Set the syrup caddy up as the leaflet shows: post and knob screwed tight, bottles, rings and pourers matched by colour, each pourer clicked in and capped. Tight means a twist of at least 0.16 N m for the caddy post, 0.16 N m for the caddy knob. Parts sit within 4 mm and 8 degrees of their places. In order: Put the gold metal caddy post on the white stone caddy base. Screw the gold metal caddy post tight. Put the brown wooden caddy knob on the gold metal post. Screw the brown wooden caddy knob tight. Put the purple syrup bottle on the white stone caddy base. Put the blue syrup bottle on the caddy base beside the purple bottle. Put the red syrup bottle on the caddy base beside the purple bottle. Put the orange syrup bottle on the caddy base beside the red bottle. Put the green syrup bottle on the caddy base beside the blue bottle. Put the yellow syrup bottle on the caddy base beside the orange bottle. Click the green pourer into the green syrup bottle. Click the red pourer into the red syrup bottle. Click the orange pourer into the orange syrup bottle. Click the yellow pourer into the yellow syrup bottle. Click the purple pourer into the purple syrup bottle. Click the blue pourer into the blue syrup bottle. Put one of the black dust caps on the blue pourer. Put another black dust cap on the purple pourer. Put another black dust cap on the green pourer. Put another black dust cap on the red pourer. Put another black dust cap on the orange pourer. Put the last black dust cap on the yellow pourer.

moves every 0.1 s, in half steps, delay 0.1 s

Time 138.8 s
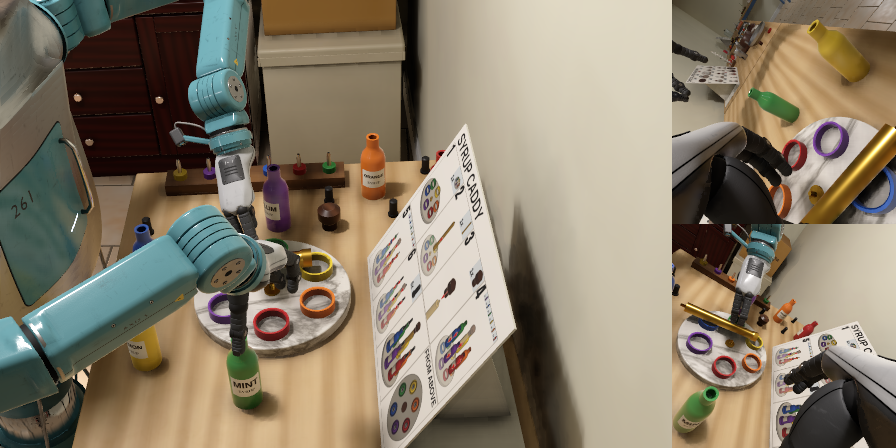C539 R472696448500600500542500591096t515488623i521606624m504606625e405655386 L460727522525597503490500600051t515486624i521420625m504420625e446653611

L487516500501500483500
L488516501501500483500
L488516501501502483500
L488514501502502486500
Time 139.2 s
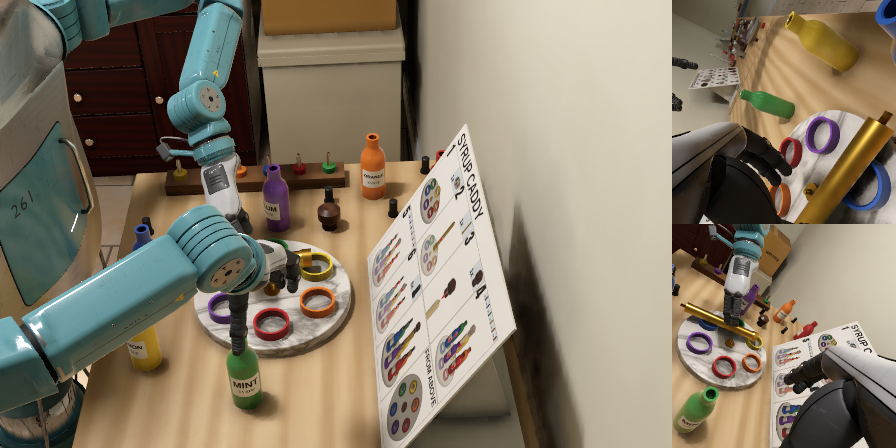C539 R472696449500600500542500591096t515488623i521606624m504606625e405655386 L458731522539592504490500600051t515486624i521420625m504420625e445661612

L491510500503502488500
L494506499502500492500
L496504500500500496500
hold
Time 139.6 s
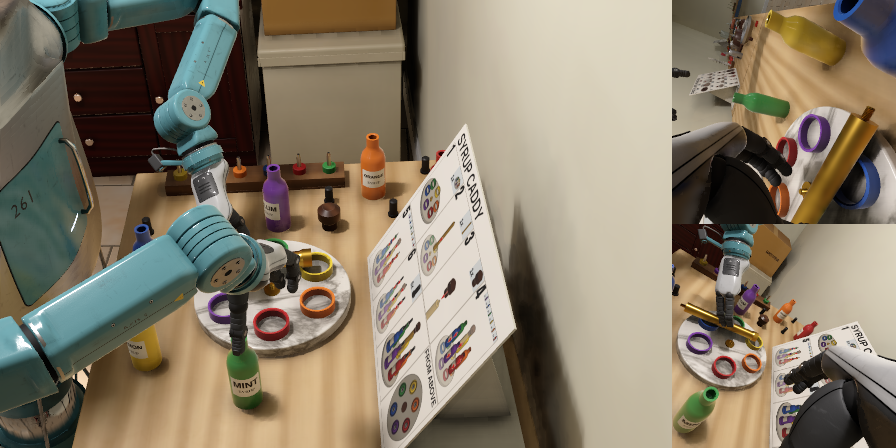C539 R472696449500600500542500591096t515488623i521606624m504606625e405655386 L456733522545589505491499600051t515486624i521420625m504420625e445664611

hold
hold
L502506501
L502514501t500499500
L502522501t500495500i500503500m500502500
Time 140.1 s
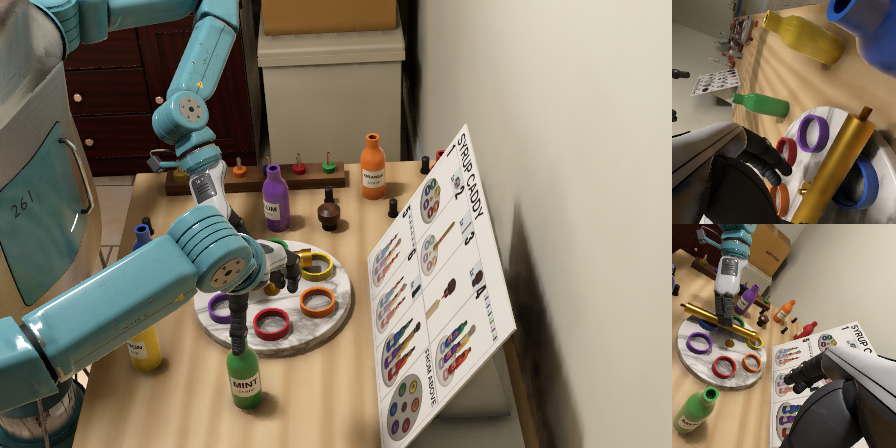C539 R472696449500600500542500591096t515488623i521606624m504606625e405655386 L456733522546589504491500600051t515486624i521420625m504420625e445665611

L502528501t500498500i500502500e503510493
L500530500t500496500i500503500
L501526498t501487498i499508499m500505499
L500520500t500497500i500505500m500505500
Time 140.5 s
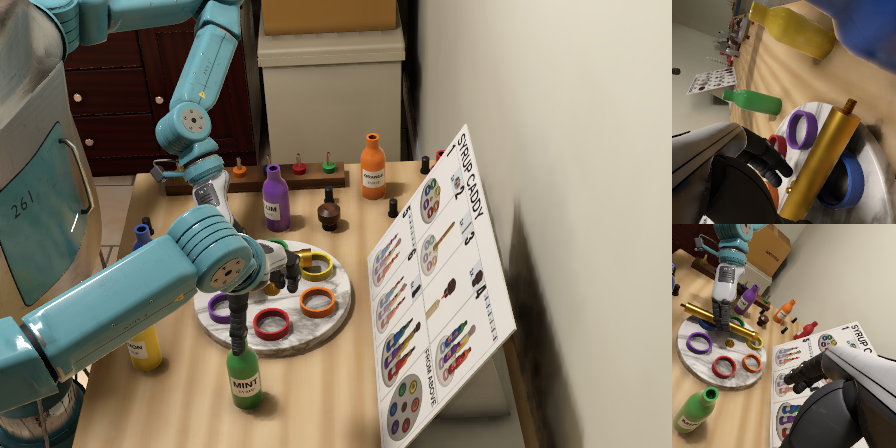C539 R472696449500600500542500591096t515488623i521606624m504606625e405655386 L456739522546589504491500600046t515483624i521422625m504421625e445667610

L500514500t500493499i500506499m500504499
L500508500t501485497i500511498m500507499
Lt500503501i500499500m500501500
Li500496501
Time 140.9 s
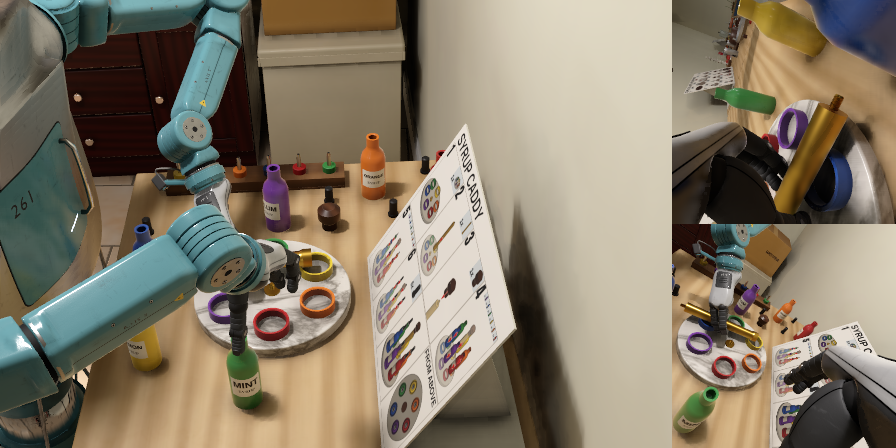C539 R472696449500600500542500591096t515488623i521606624m504606625e405655386 L456742522546589504491500600029t516473623i521431624m504427624e445669610

Lt499512502
Lt500505501
hold
Lt500498500i500501500m500501500
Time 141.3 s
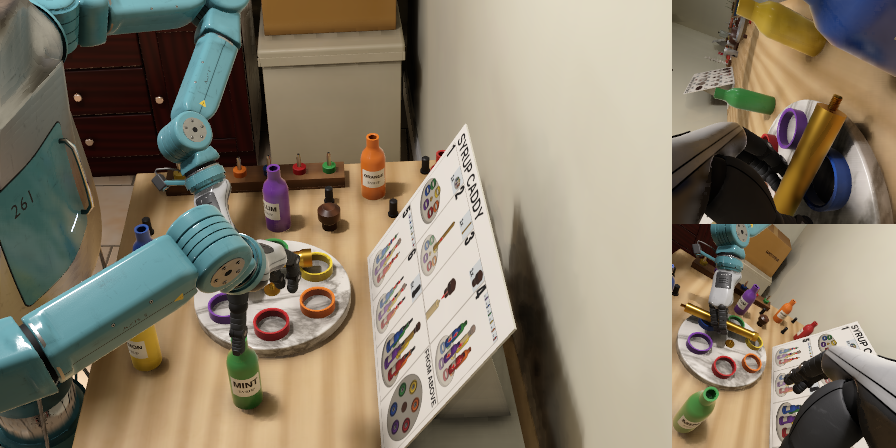C539 R472696449500600500542500591096t515488623i521606624m504606625e405655386 L456742522546589504491500600038t515480625i521427625m504427625e445669610

Lt500490498i500505499m500502499
Lt500496499i500502500m500502500
Lt500495499i500502500m500501500
Lt501488497i500507498m500504499
Lt500502500i500499500m500500501
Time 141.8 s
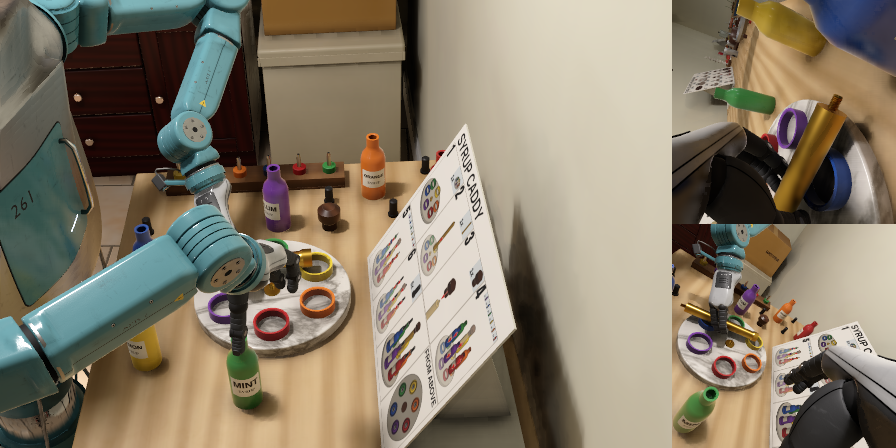C539 R472696449500600500542500591096t515488623i521606624m504606625e405655386 L456742522546589504491500600030t515474624i521430625m504429625e445669610

Lt500495499i500504499m500502500
Lt500496500i500504500m500502500
Lt501485496i499511498m500506498
Lt503475490i499517495m500509497
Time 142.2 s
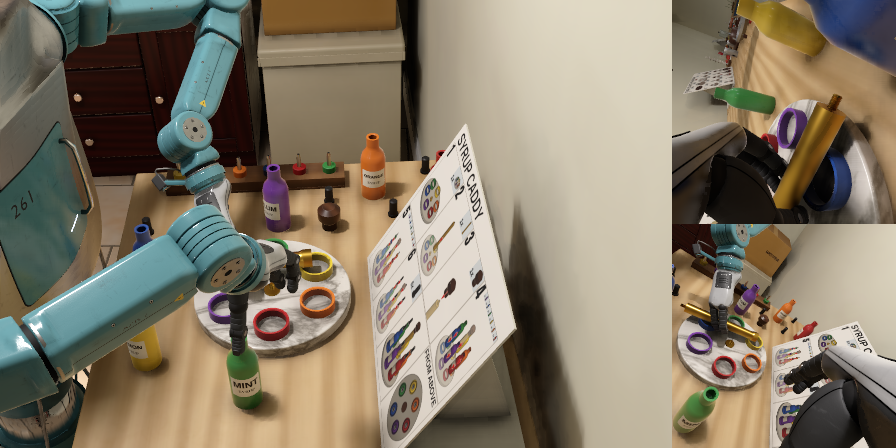C539 R472696449500600500542500591096t515488623i521606624m504606625e405655386 L456742522546589504491500600022t515469623i521434624m504431625e445669610

Lt503471487i499519492m500510496
Lt504470486i499522491m501512496
Lt503471487
hold
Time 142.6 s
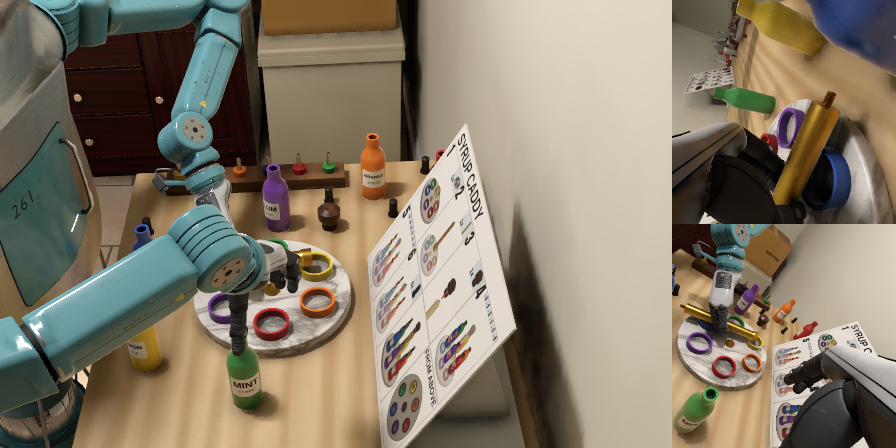C539 R472696449500600500542500591096t515488623i521606624m504606625e405655386 L457742522546589504491500600016t516466622i520436624m504433624e445669610

Lt503470486
Li501521492
hold
hold
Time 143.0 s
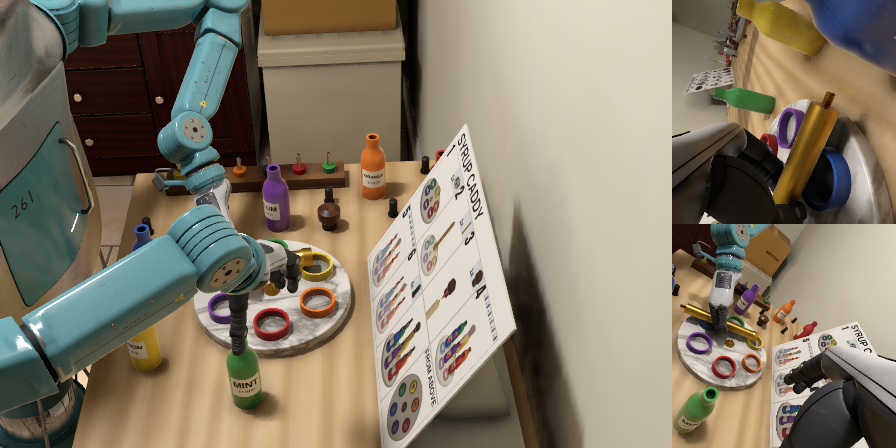C539 R472696449500600500542500591096t515488623i521606624m504606625e405655386 L457742522546589504491500600016t516466623i520436624m504434624e445669610

hold
hold
L498498499
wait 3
L500496500
L500492500
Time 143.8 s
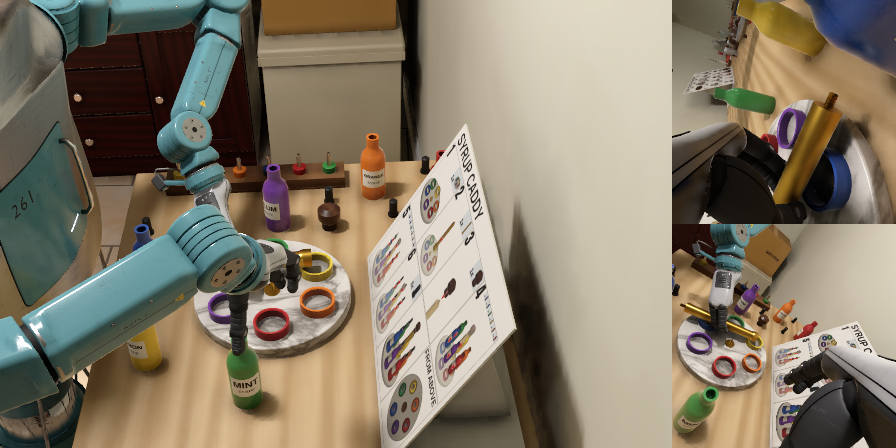C539 R472696449500600500542500591096t515488623i521606624m504606625e405655386 L456742522546589504491500600016t516466623i522437624m505434624e445669610

L500488500
L500488500
L500488500
L500488500
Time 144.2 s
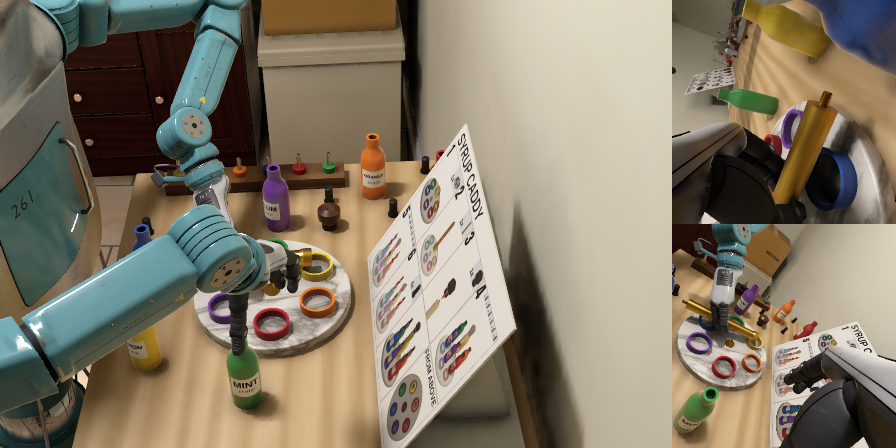C539 R472696449500600500542500591096t515488623i521606624m504606625e405655386 L456740522546589504491500600016t516466623i522437624m505433624e445668610

hold
hold
hold
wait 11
L500494500
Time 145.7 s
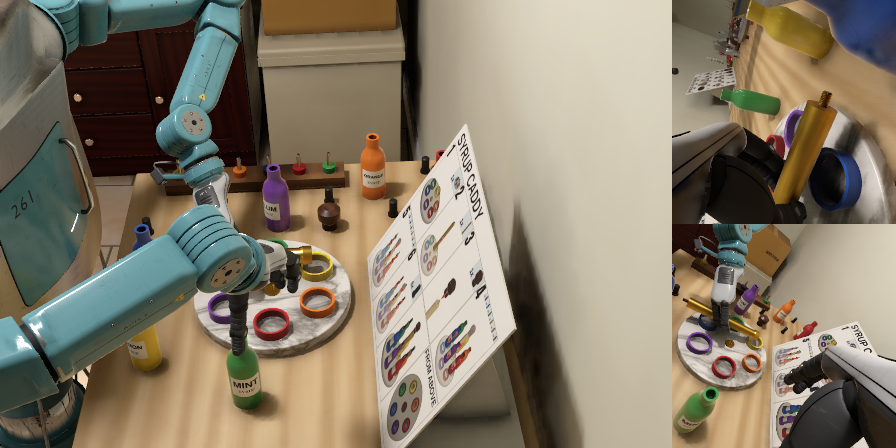C539 R472696449500600500542500591096t515488623i521606624m504606625e405655386 L456739522546589504491500600016t516466623i522437624m505433624e445667610

L502488501
L506478501
L509472500
L509468500497498501500
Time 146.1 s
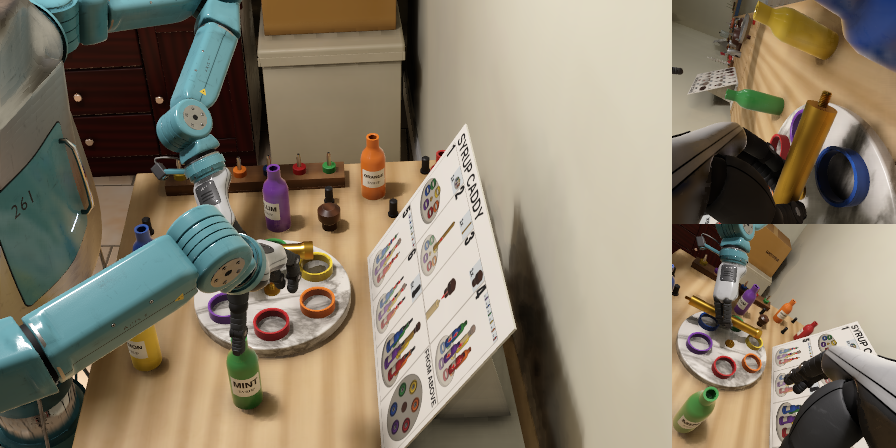C539 R472696449500600500542500591096t515488623i521606624m504606625e405655386 L457736522546589504491500600016t516466623i522437624m505433624e445666611

L510470498494494504500
L512478499491492505500
L512484499490490507500
L512484497488488508500
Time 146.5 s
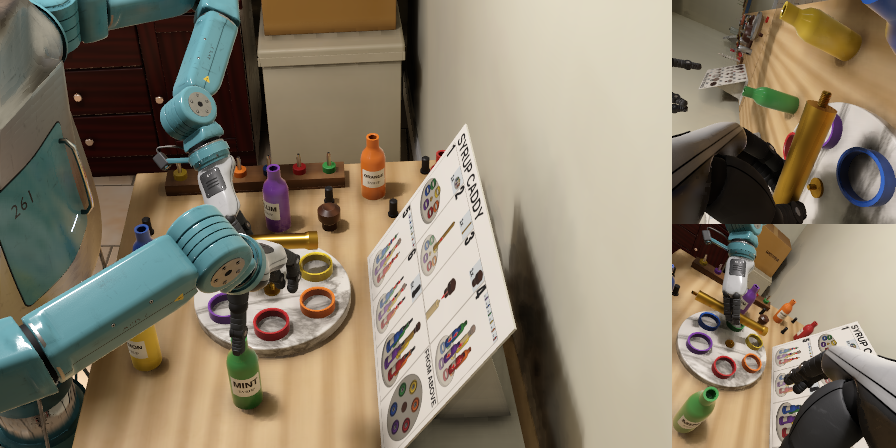C539 R472696449500600500542500591096t515488623i521606624m504606625e405655386 L459731522543590502487504599016t516466623i522437624m505433624e444663612

L512484497485486509500
L514482498485484509500
L515482496484484510500
L516482494482484509500
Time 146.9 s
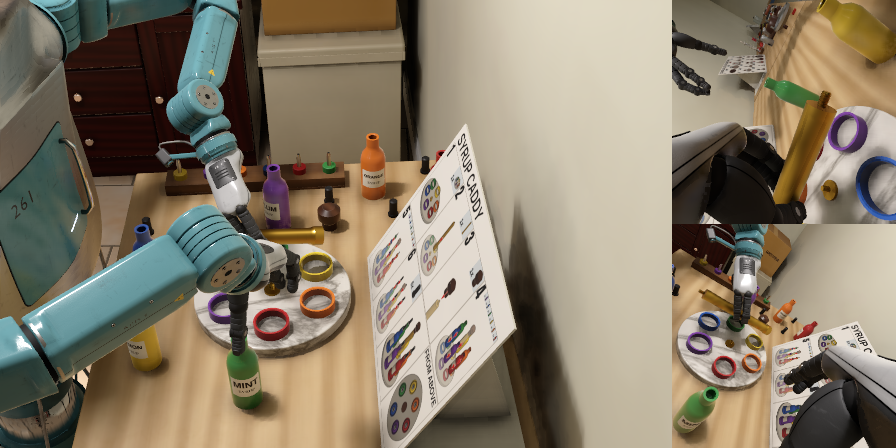C539 R472696449500600500542500591096t515488623i521606624m504606625e405655386 L462727521537593497476513596016t516466623i522437624m505433624e442663615

L515484496482484509500
L515482496482484509500
L514480498484482510500
L512484497484482510500e496496505
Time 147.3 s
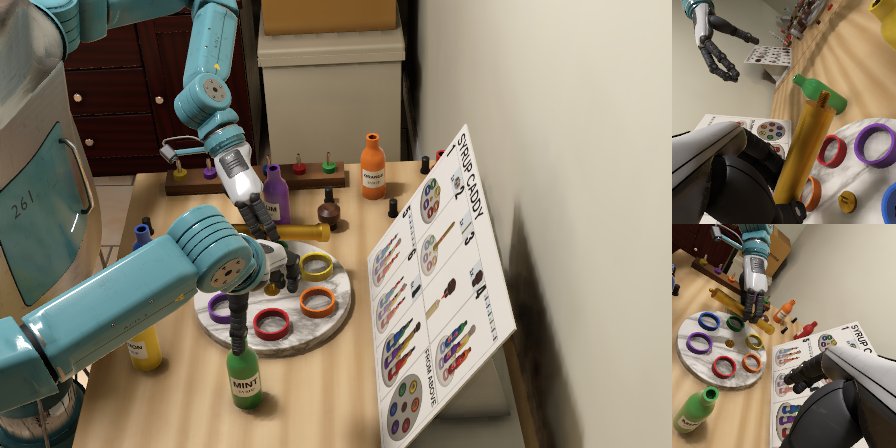C539 R472696449500600500542500591096t515488623i521606624m504606625e405655386 L465724520531594489463522590016t516466623i522437624m505433624e440663617

L511486496482484509500
L511486496482484509500
L510488498484484510500
L510488498485484509500
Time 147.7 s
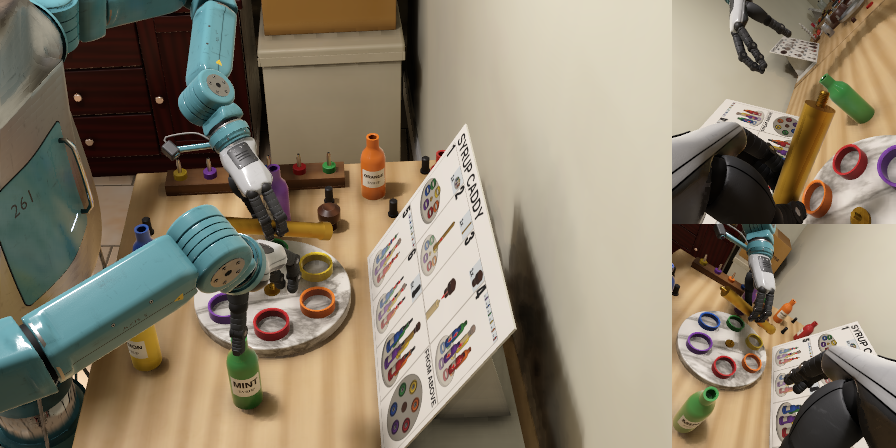C539 R472696449500600500542500591096t515488623i521606624m504606625e405655386 L467721518525595481450530582016t516466623i522437624m505433624e439663618

L508488497485484509500t504470486
L506488496482484509500
L503490497482484509500
L505490498484484510500
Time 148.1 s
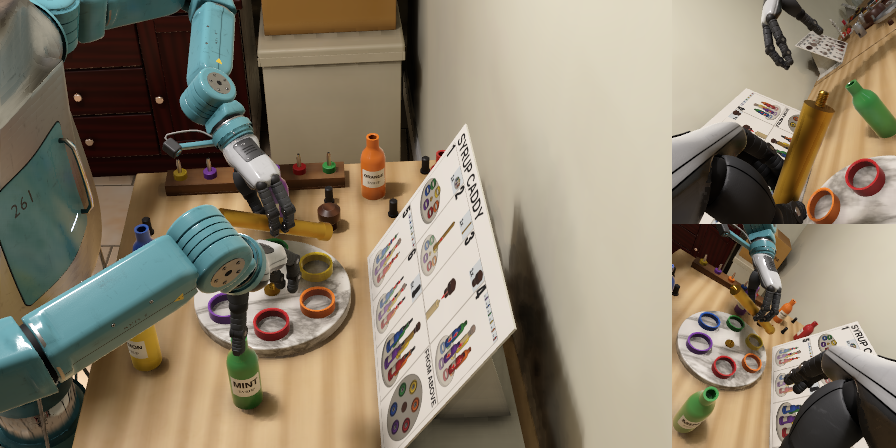C539 R472696449500600500542500591096t515488623i521606624m504606625e405655386 L469719517521594472439535571016t516466623i522437624m505434624e437665619

L505488498484484510500
L508488497482484509500
L506490496482482509500
L505490498484482510500
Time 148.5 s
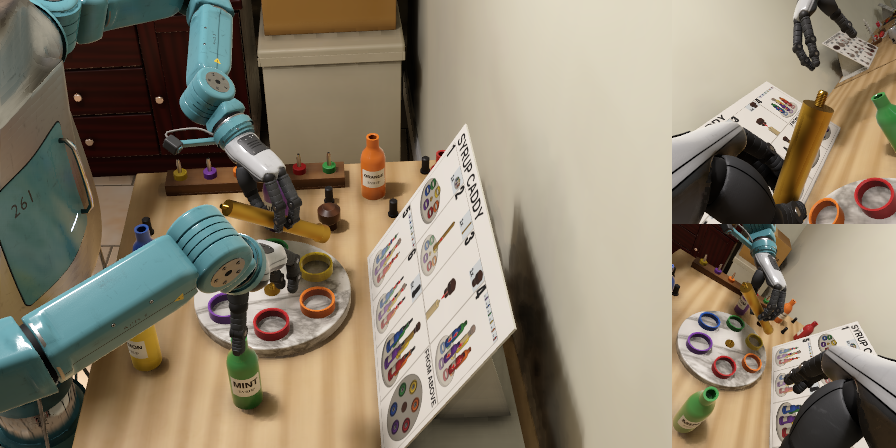C539 R472696449500600500542500591096t515488623i521606624m504606625e405655386 L470717516518591463428537559016t516466623i522437624m505434624e436667620

L505490498485486509500
L504494500491492505500
L502498501497496503500
hold
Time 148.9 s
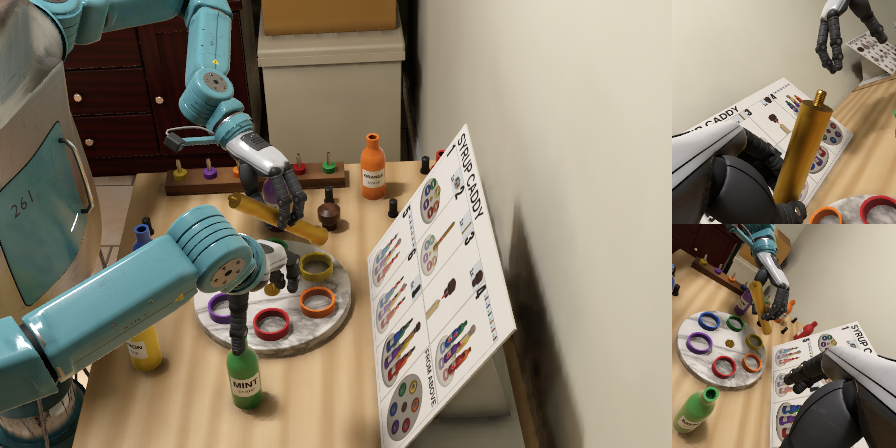C539 R472696449500600500542500591096t515488623i521606624m504606625e405655386 L471715516516589457421538549016t516466623i522438624m505434624e435669620

hold
L501496498494494504500
L501492498486486507500
L501492498482484509500
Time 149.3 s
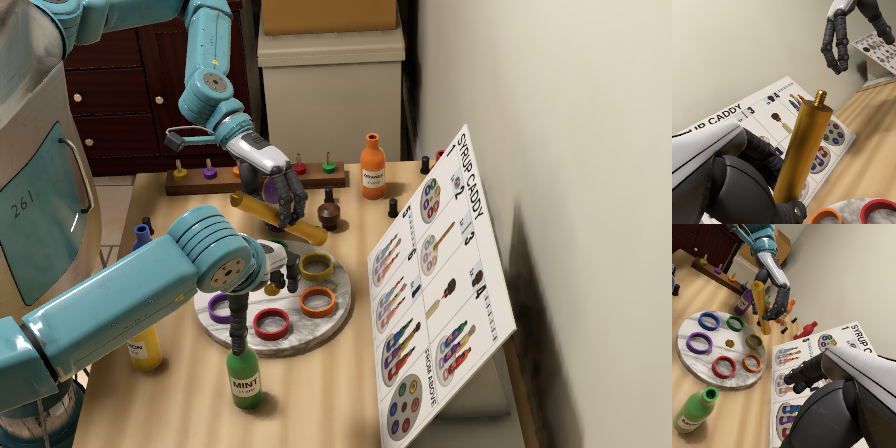C539 R472696449500600500542500591096t515488623i521606624m504606625e405655386 L471715515516588455419538545016t516466623i522438624m505434624e435669620

L500494500484484510500
L498496499484484510500
L496496498484484510500
L496498498482484509500
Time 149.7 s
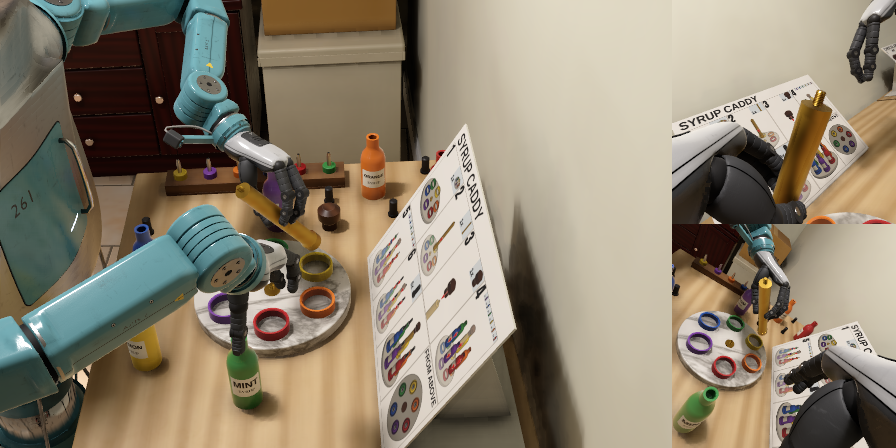C539 R472696449500600500542500591096t515488623i521606624m504606625e405655386 L471713515515583446411536530016t516466623i522438624m505434624e434672620

L498498499482482509500e499510497
L496498498484482510500
L497496497484484510500
L497498497484484510500
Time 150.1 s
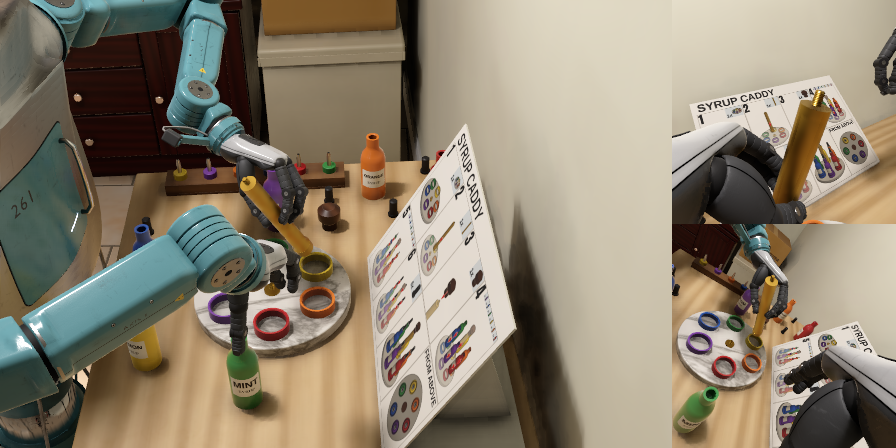C539 R472696449500600500542500591096t515488623i521606624m504606625e405655386 L470713514516577438406531514016t516466623i522438624m505434624e433674620

L496498498484484510500
L496498498483484508500
L496500498483484508500
L496500498484484510500
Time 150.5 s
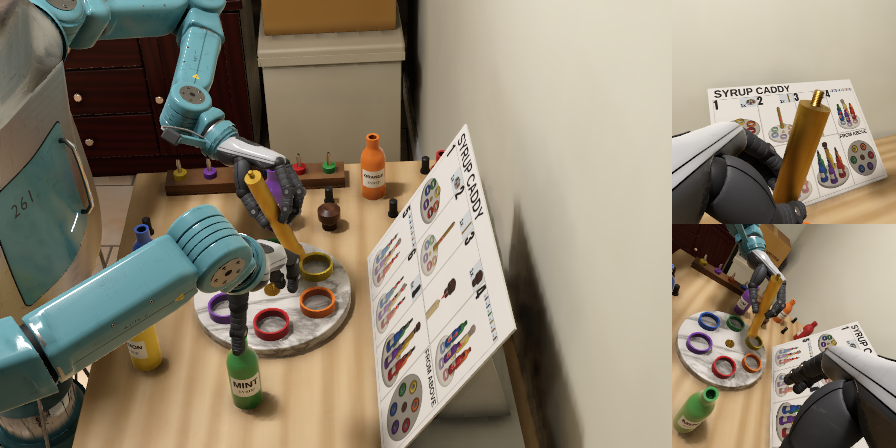C539 R472696449500600500542500591096t515488623i521606624m504606625e405655386 L470712513519570431403525500015t516466623i522438624m505434624e433678619

L496498498484484510500
L496498498484484510500
L496498498484484510500
L495498497484484510500
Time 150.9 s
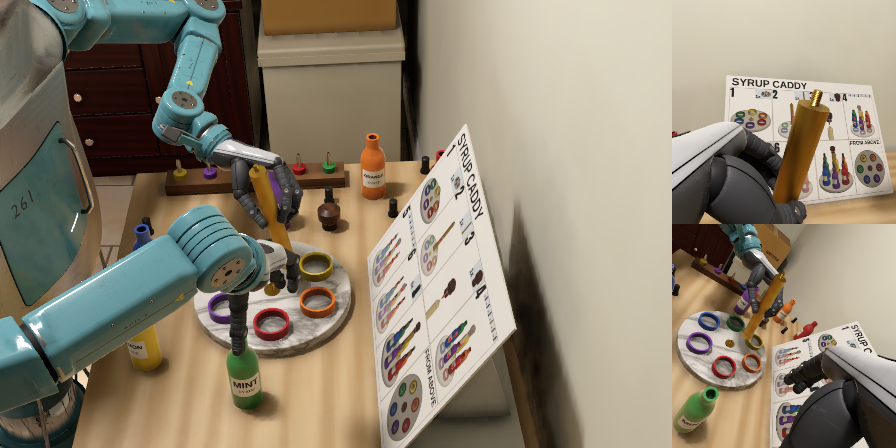C539 R472696449500600500542500591096t515488623i521606624m504606625e405655386 L469712512522563426403517485015t516466623i522438624m505434624e432681617

L495498497484484510500
L496498498485484509500
L496498498486486507500e503512488
L496500498489488506500
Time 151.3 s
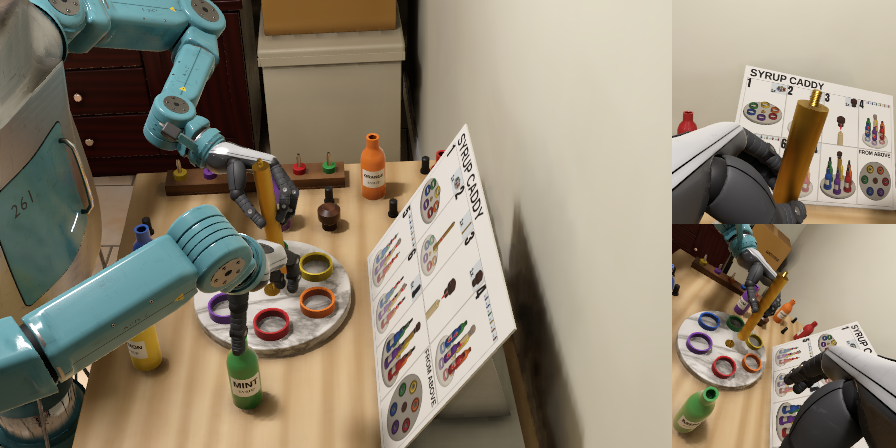C539 R472696449500600500542500591096t515488623i521606624m504606625e405655386 L469711512527556422404508473015t516466622i522438624m505433624e432686615

L497500497490490507500
L495506497493494506500
L491512500497496503500
L490518502
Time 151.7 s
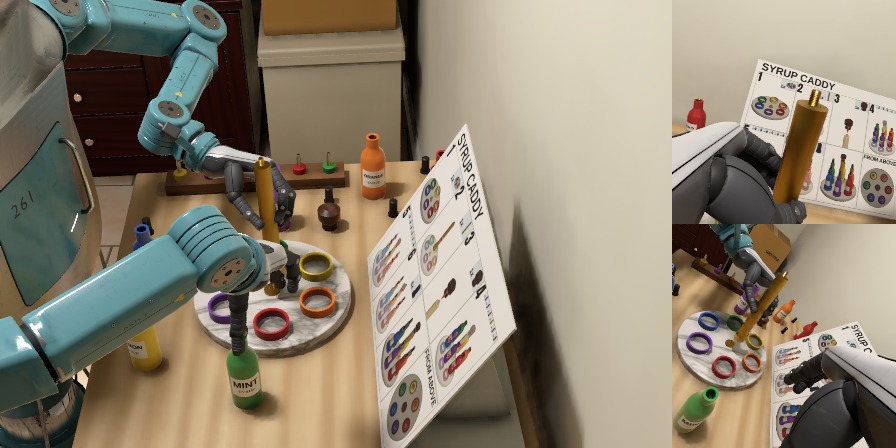C539 R472696449500600500542500591096t515488623i521606624m504606625e405655386 L468712511529552420406502466015t516466622i522438624m505433624e432688614

L491516500
L493512501
L493510501
hold
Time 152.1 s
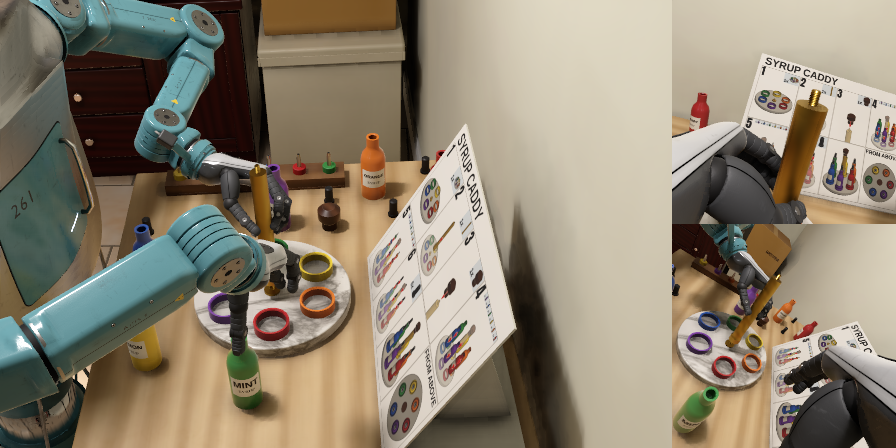C539 R472696449500600500542500591096t515488623i521606624m504606625e405655386 L466715512530552420406501466015t516466622i522438624m505433624e430690614

hold
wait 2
L503500499
L503502499502502501500
L503502499504504502500
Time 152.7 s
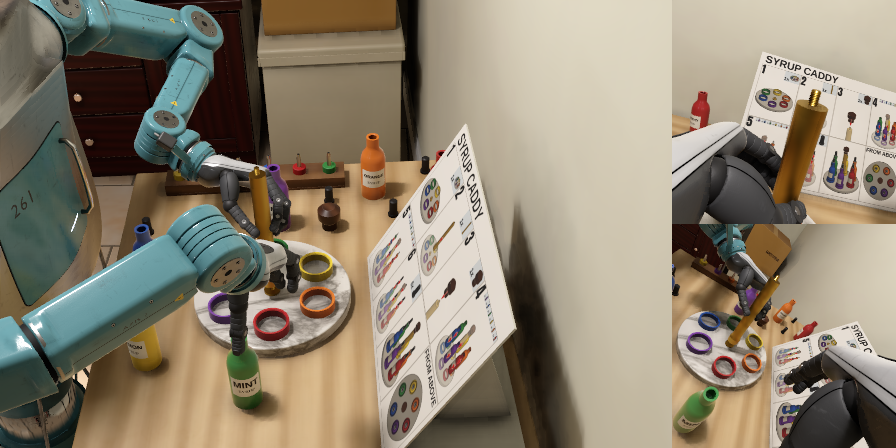C539 R472696449500600500542500591096t515488623i521606624m504606625e405655386 L466716511530552420406501466015t516466622i522438624m505433624e430690614

L502502501504504502500t505470486m500511496
L503502499504506502500
L503504499504506502500
L502504501504504500500
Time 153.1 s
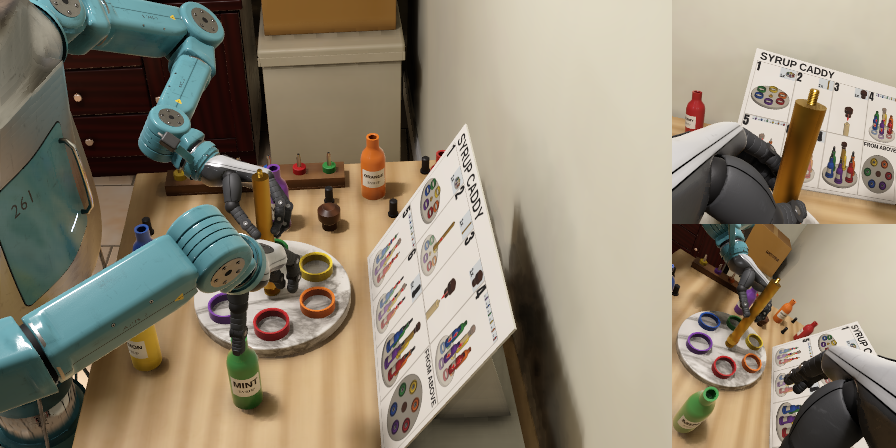C539 R472696449500600500542500591096t515488623i521606624m504606625e405655386 L466716511526555420405501470007t517461621i521442623m504435624e431689614

L500504500506504501500t502481491i499514495m500508498
L502504501505504503500t502482491i499516494
Lt502482491i498517493m500505500
L500502500502502501500t503481490i497519492m500505499
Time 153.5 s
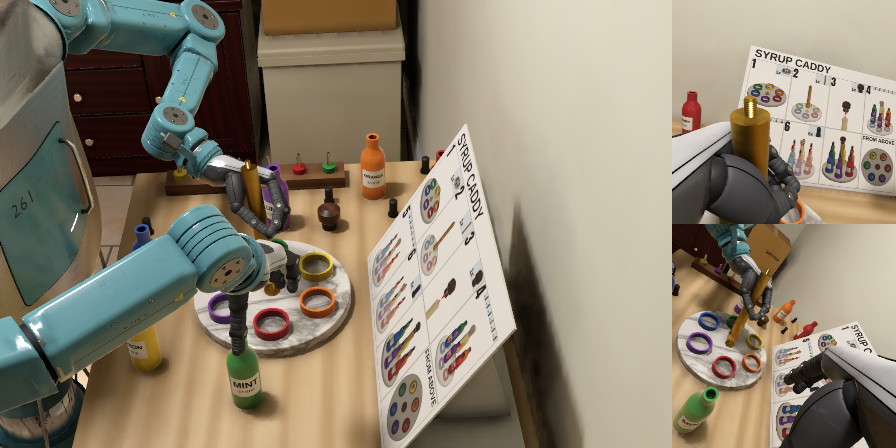C539 R472696449500600500542500591096t515488623i521606624m504606625e405655386 L467717511523558422404501472000t516451618i523445623m504446621e431688614

Lt504481490m500505499
Lt504480489i500521491m500505498
Lt504481489m500506498
Lt504482490
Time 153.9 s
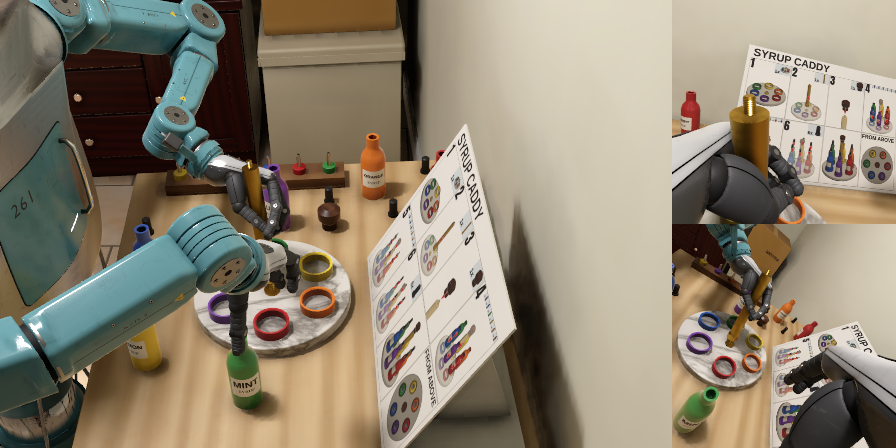C539 R472696449500600500542500591096t515488623i521606624m504606625e405655386 L466717511522558422404501473000t515447617i524449623m504447622e431688615

Li496516492m501507498
L501502498
Lt505481489i497517491m501507497
L503506499i497518491m501508497
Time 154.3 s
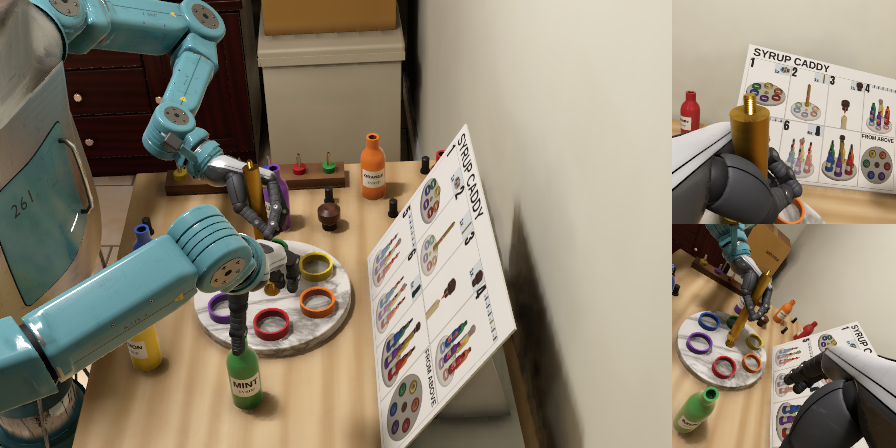C539 R472696449500600500542500591096t515488623i521606624m504606625e405655386 L466717511522558422404501473000t514447618i522449623m504448623e431688614

L503508497i497519490m501508496
L503508495t506480488
L503508495
L503510495
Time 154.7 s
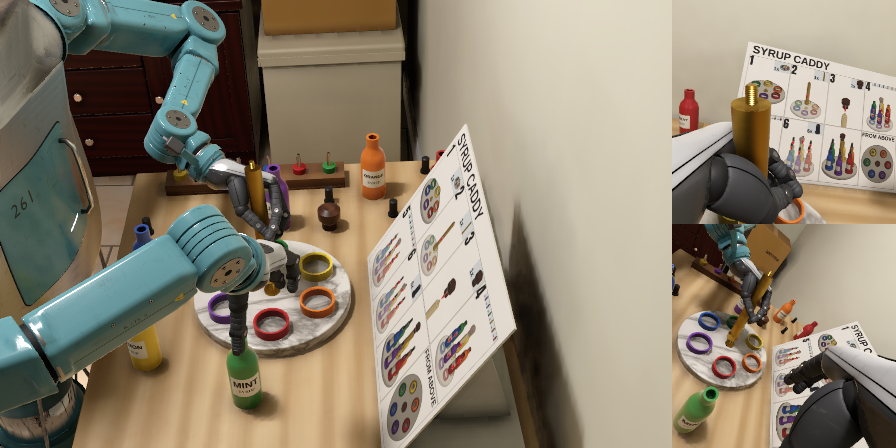C539 R472696449500600500542500591096t515488623i521606624m504606625e405655386 L467719510522558422404501473000t514447618i523450623m504448623e431688614

L503510495
L503510495
L503510495
L503510495m501508496
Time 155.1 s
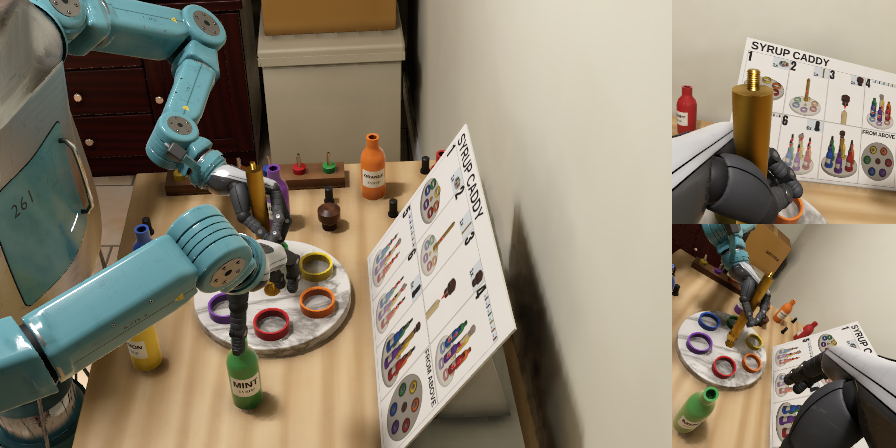C539 R472696449500600500542500591096t515488623i521606624m504606625e405655386 L467721509522558422404501473000t514447618i523450623m504448623e432690613

L503510495
L503510495
L503510495
L503508495
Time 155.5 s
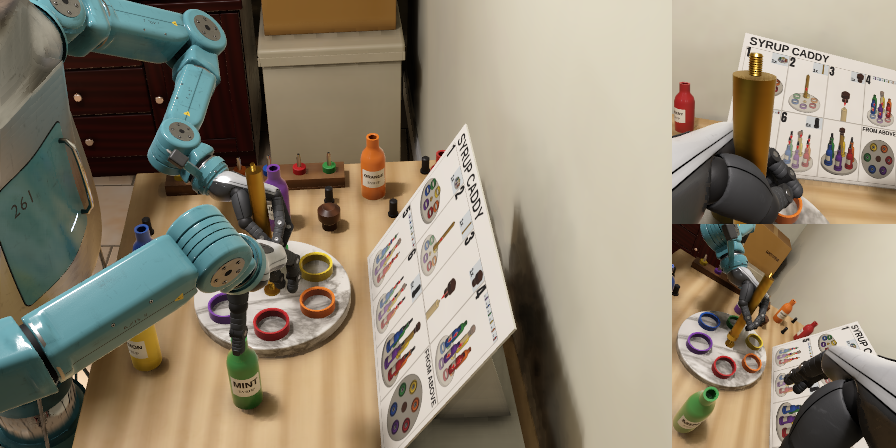C539 R472696449500600500542500591096t515488623i521606624m504606625e405655386 L468723508522558422404501473000t515447618i523450623m505448623e432691611

hold
hold
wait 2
L501502498e505496498
L501504498
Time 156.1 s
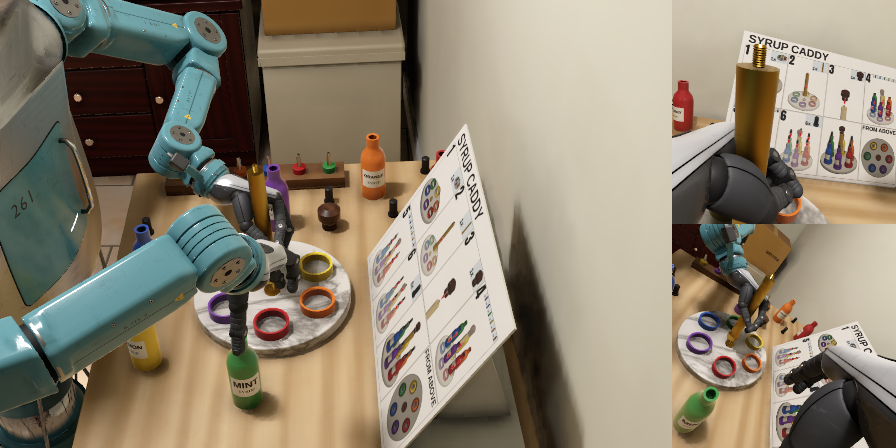C539 R472696449500600500542500591096t515488623i521606624m504606625e405655386 L468724508522558422404501473000t515447618i523450623m505448623e432692611

L502506496
L502510496
L502510496
L502510496
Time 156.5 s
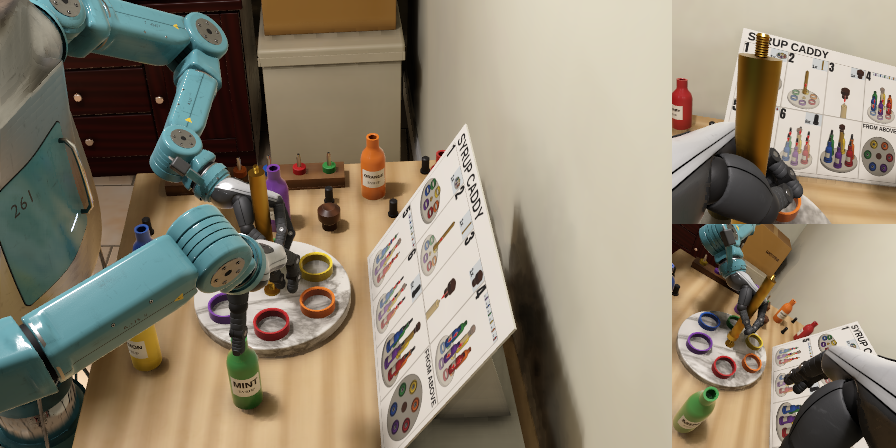C539 R472696449500600500542500591096t515488623i521606624m504606625e405655386 L469725507523558422404501473000t515447618i523450623m505448623e432692610

L503510495
L503510495
L502510496
L502510496
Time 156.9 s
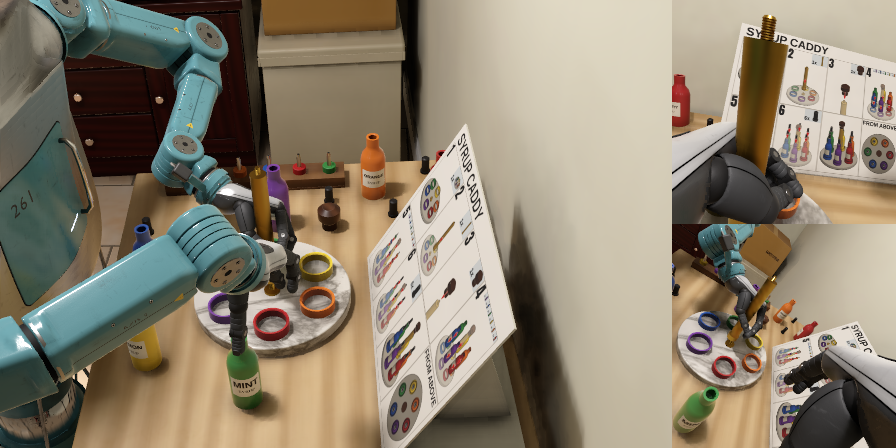C539 R472696449500600500542500591096t515488623i521606624m504606625e405655386 L469728506522558422404501473000t515447618i523450623m505448623e432694609

L503510495t500512506i498496502m499498502
L503508495t500510506i498499502m499501502
L502506496
L502506496t502502501i499506498m500501500
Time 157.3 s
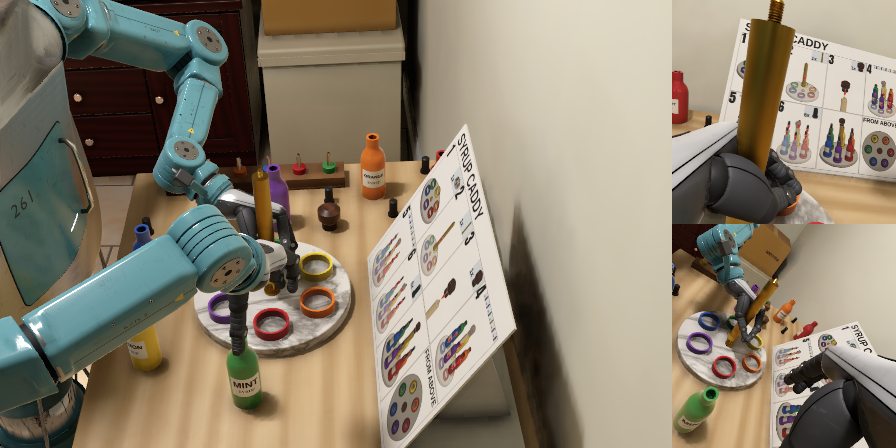C539 R472696449500600500542500591096t515488623i521606624m504606625e405655386 L469729505522558422404501473000t514449621i522445626m504448625e432695608

Lt504487494i498516493m501505497
Lt506474485i497525487m501511494
Lt506473483i497526486m501512493
hold
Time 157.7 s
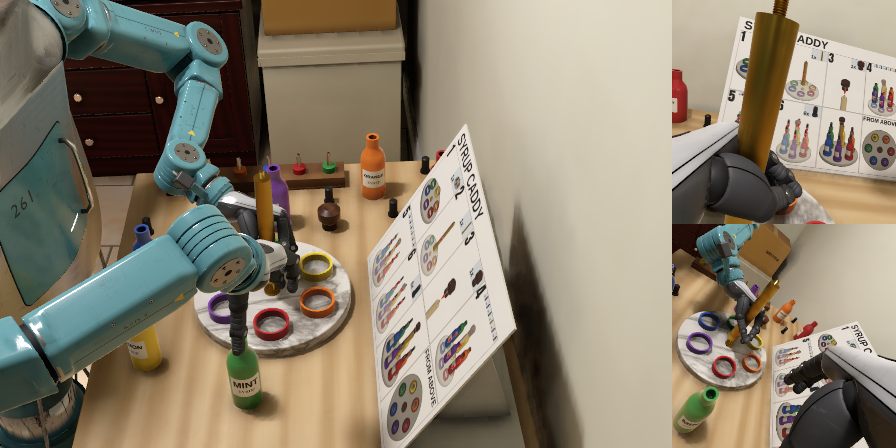C539 R472696449500600500542500591096t515488623i521606624m504606625e405655386 L470730505522558422404501473000t513447621i521450625m502449624e432695607

Lt507476484i497521488m503510494
Lt507477485
R501498503i500499500m500499500
R500496509 Lt507478486i497519489
R500494520500498500500t500502500
R498488532t500507502i500497501m500497500
